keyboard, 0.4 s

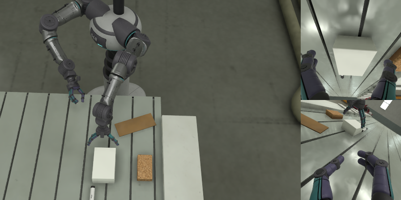R -227 1367 925, 41 29 -87, -71 -49 -50, 22, tips 0 -17 96, 8 16 96, -8 16 96. L -105 1371 713, 0 94 -34, 100 0 0, 83, tips 0 60 90, 8 -59 91, -8 -59 91. Camera 1447, 6 82 57, 100 -7 0

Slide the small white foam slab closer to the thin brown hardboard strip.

L> d8 f9 s34 k8 q1 thumb 0 -1 0 index 0 0 1 middle 0 0 1
